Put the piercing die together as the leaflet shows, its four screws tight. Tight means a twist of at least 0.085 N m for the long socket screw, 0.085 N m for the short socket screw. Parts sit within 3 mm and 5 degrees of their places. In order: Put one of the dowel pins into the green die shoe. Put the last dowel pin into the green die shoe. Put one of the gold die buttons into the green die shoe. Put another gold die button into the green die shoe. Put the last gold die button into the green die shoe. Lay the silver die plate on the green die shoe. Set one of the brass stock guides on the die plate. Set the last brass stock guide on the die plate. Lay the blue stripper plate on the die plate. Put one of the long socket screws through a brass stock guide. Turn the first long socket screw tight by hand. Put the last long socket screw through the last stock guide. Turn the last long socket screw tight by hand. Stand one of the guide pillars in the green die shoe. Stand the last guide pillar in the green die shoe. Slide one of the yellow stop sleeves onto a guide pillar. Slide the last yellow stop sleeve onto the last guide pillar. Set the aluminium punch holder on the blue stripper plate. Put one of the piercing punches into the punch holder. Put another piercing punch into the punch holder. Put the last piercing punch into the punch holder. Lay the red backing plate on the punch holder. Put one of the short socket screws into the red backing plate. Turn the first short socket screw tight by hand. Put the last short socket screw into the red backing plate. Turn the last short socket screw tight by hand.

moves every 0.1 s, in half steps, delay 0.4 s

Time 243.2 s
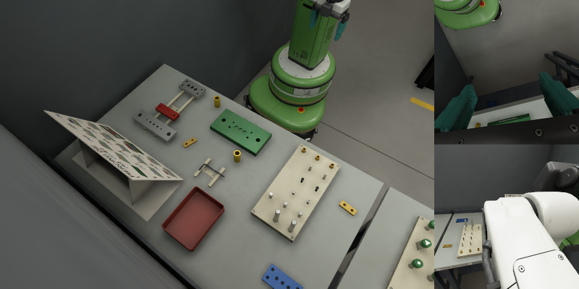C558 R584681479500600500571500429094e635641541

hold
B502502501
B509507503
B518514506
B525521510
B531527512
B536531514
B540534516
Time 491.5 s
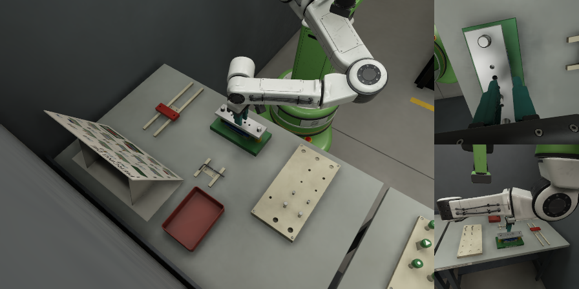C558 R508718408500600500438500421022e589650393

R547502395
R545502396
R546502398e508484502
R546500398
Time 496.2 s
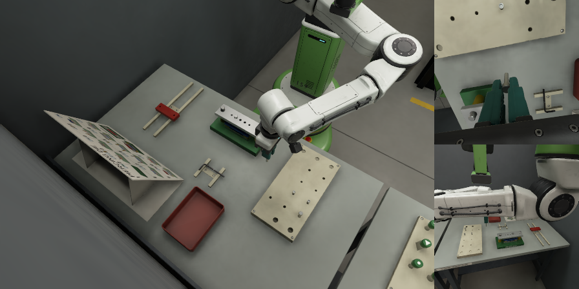C558 R523710377500600499438499422012e602640398

R457500600
R462502595
R465506586
R473510568
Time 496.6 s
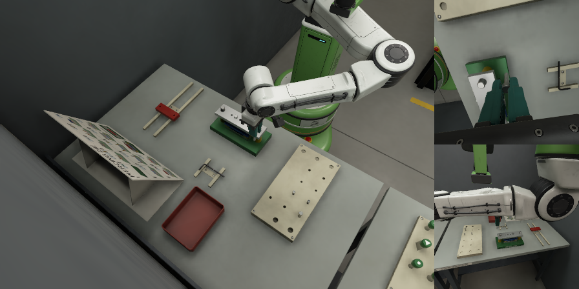C558 R515710396500600500438500422012e598642396

R484516543
R492516519
R497508507
hold
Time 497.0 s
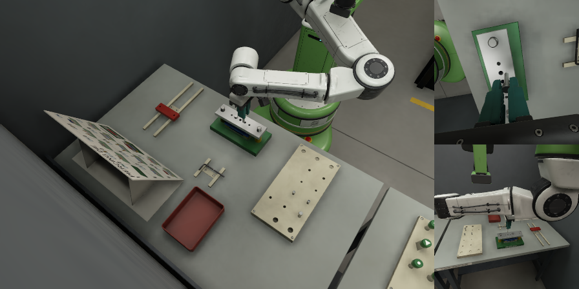C558 R507711415500600500438500422012e587647391

hold
hold
hold
R499502498
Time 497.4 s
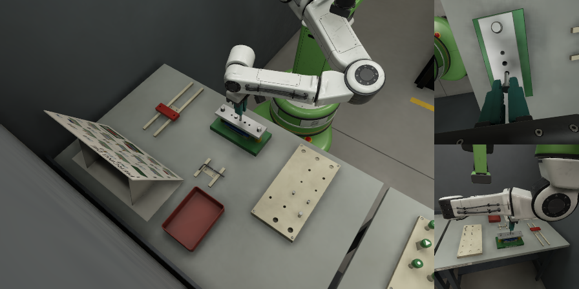C558 R506713419500600500438500422012e583651390

R499506498
R500506500
R501506502
R501506502
R500506500
R500506500
R500508500
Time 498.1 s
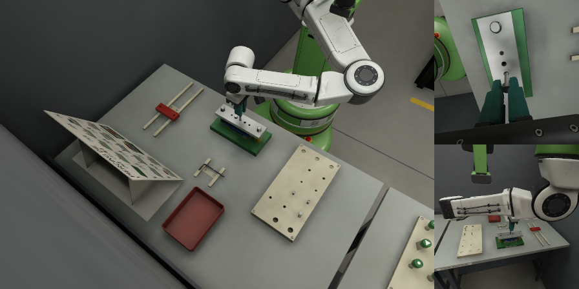C558 R505714419500600500438500422012e583652391

R500510500
R500510500
R500510500
R500510500
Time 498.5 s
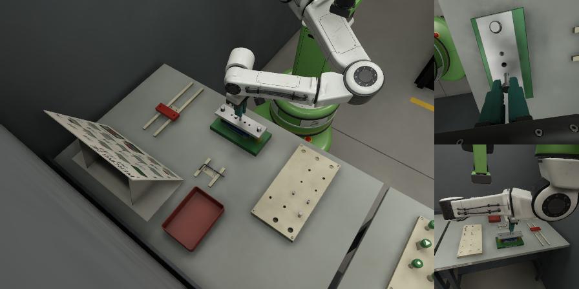C558 R505716419500600500438500422012e583653391

R500510500
R500510500
R500510500
R500510500
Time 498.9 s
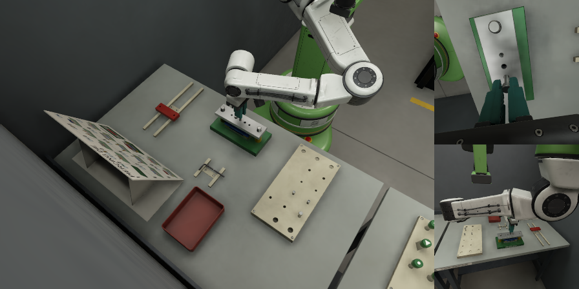C558 R505718419500600500438500422012e583654391

R500510500
R500510500
R500510500
R500510500
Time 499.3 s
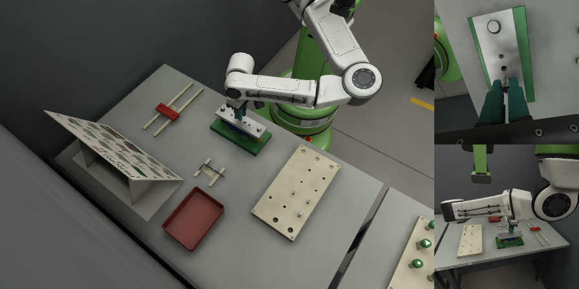C558 R505720419500600500438500422012e583655392

R500510500
R500510500
R500510500
R500508500
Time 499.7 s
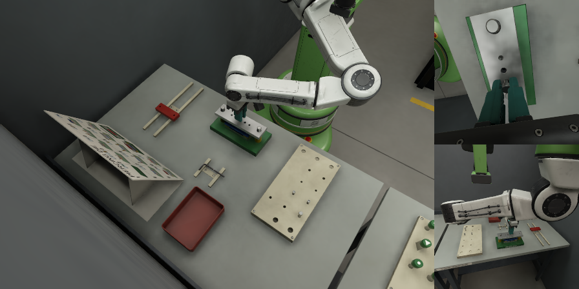C558 R505723419500600500438500422012e583656392

R500504500
hold
hold
R500500500498498501510
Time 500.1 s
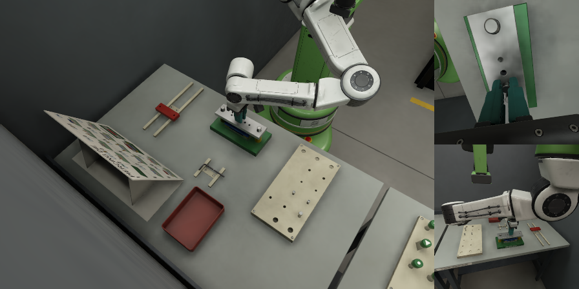C558 R505725419500600500438500422012e583657393

hold
R500500500500500500500
hold
hold
hold
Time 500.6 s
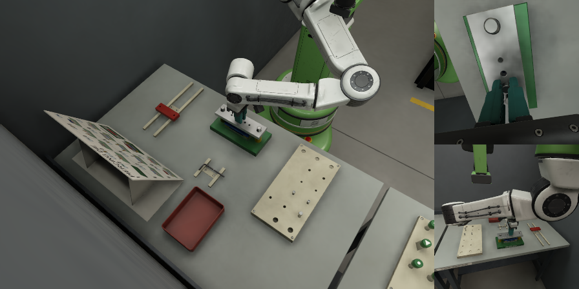C558 R505725419500600500439500421012e583657393

R500490500
R501474497
R509466480
R524468455e537458503
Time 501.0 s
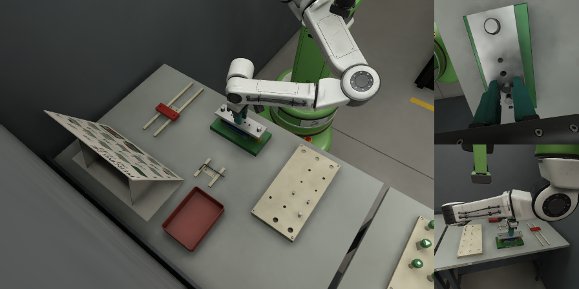C558 R505725419500600500438500421022e583657393

R537478429500500500509e554452512
R543488412
R547498404
R551502402
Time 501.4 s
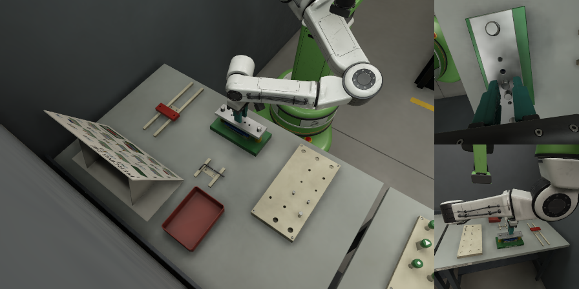C558 R507720416500600500438500421022e587652393

R550502400
R548500401
R548500401
R549502403
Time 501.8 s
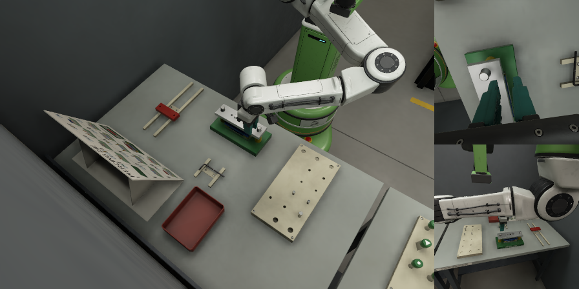C558 R516718397500600500438500421028e599645397

R549502403e507488503
R549502403e502490499
R548502401e494496494
R548502401e490498492
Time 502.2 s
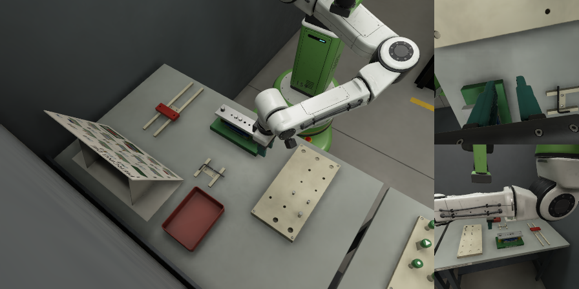C558 R527719376500600500438500421031e604642401

R546502402
R547506404
R544520413
R534540433
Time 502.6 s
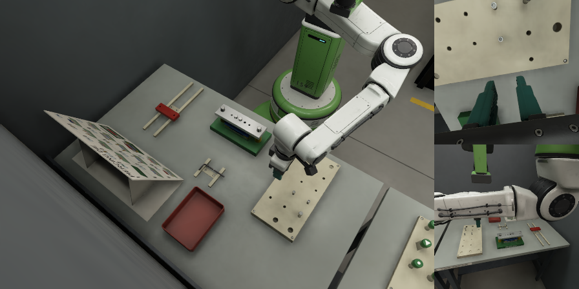C558 R538719355500600500438500421031e603641400

R521548457
R508542479
R501526495
R498512501
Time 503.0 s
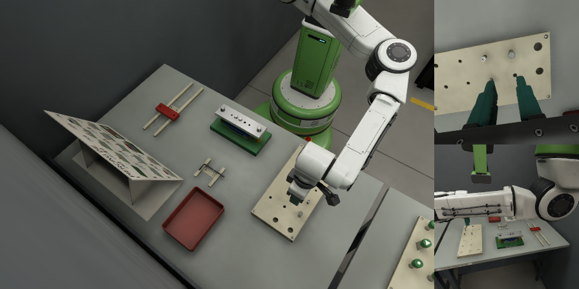C558 R547722335500600500438500421031e598644396

hold
hold
hold
hold
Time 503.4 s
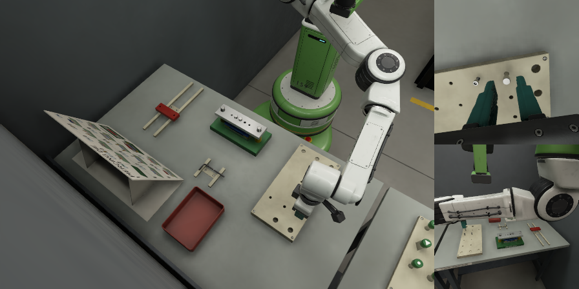C558 R549730331500600500438500421031e595648396

R500512500e496500498
R500524500
R500526500
R501522502
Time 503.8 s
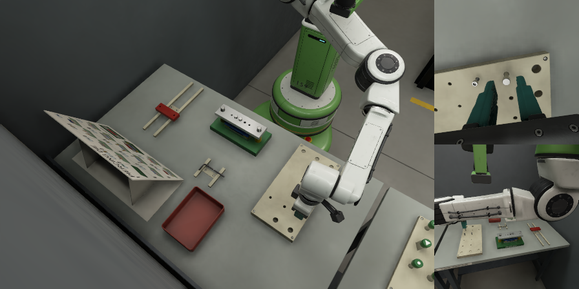C558 R549730331500600500438500421031e595648396

hold
R500504500
R500500500
R500500500500500500469
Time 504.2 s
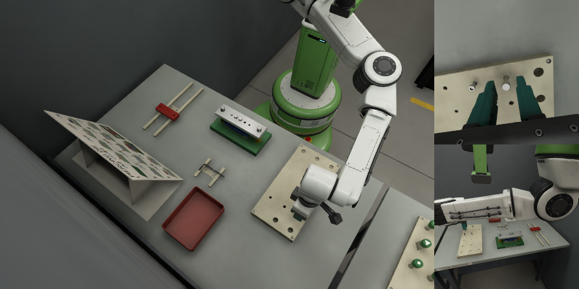C558 R549735331500600500438500421031e594650396

hold
hold
hold
hold
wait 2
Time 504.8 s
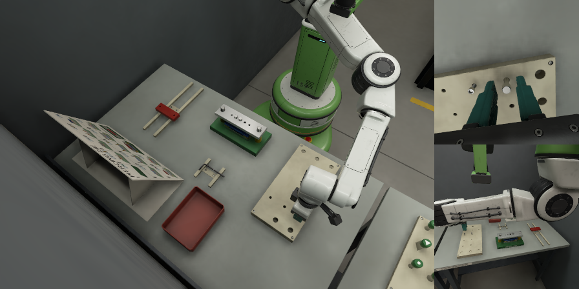C558 R549736331500600500438500421031e593651396

hold
R501490502
R500474500
R499450503
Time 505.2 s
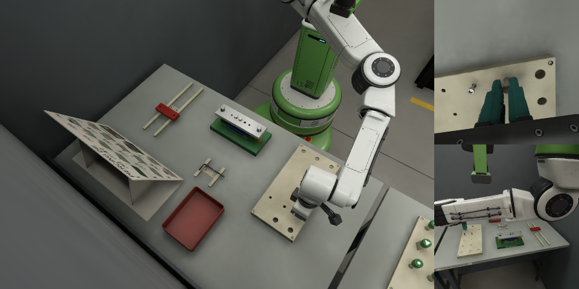C558 R549736331500600500438500421012e593651396

R499428505
R493414516e521450499
R485410530
R478424548e530474515
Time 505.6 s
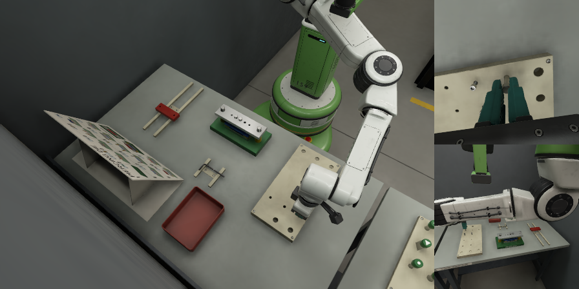C558 R549732331500600500438500421012e594649396

R468452568e527496519
R462476584
R458490590
R456498594
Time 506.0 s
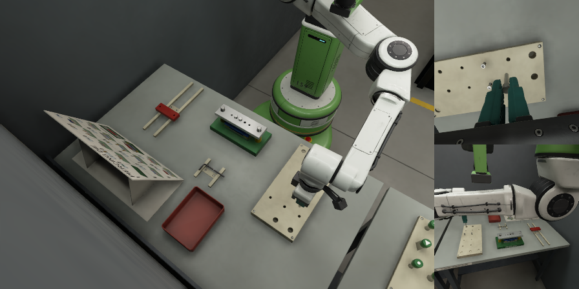C558 R546713337500600499438499421012e601639398

R455502597e510502508
R455500597
R455500597
R454500595
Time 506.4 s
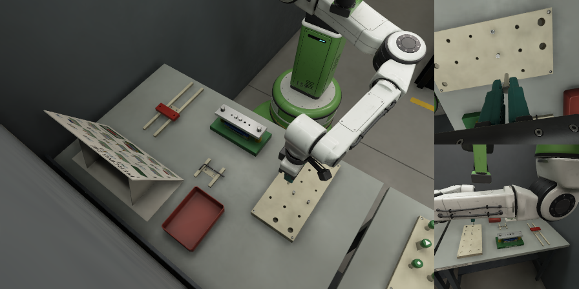C558 R539709353500600499438499421012e605639401

R454500595
R455500597e481512488
R455500597e473508481
R456500594
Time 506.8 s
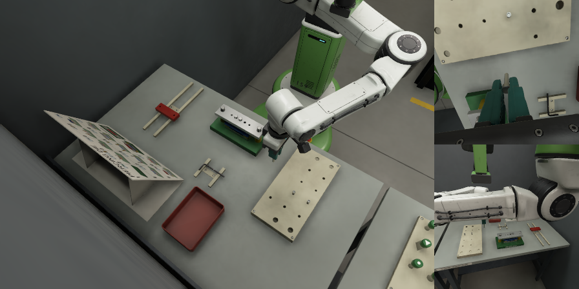C558 R529709374500600499438499421012e607640402

R456500594
R458502590
R462506581e446510469
R472512561e452506475
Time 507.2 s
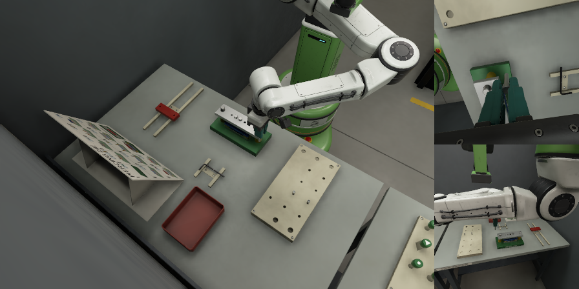C558 R518710397500600499438500421012e601644398

R483516538
R492514519
R497506507
hold
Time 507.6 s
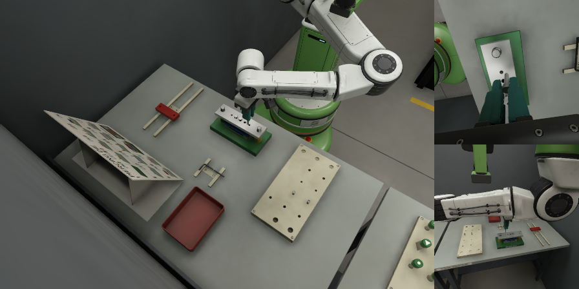C558 R511711414500600499438500421012e590647393

hold
R500500500
R500502500
R499506498
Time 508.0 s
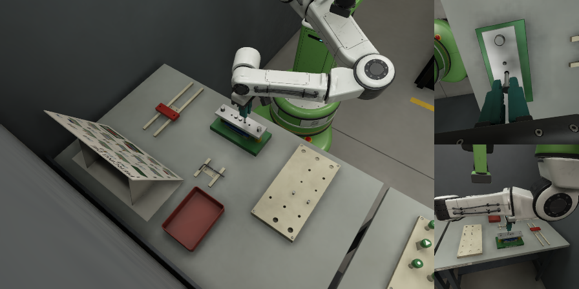C558 R510713416500600500438500421012e588649392

R499506498
R500506500
R501506502
R500506500
R500506500
R500508500
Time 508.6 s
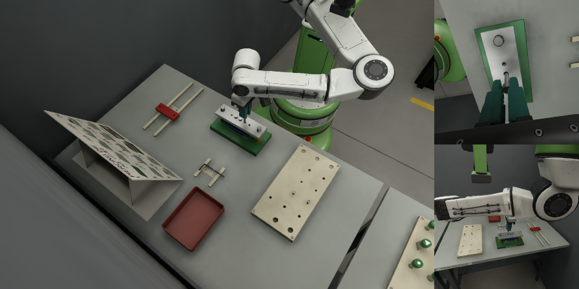C558 R509714416500600500438500421012e588649392

R500508500
R500510500
R500510500
R500510500
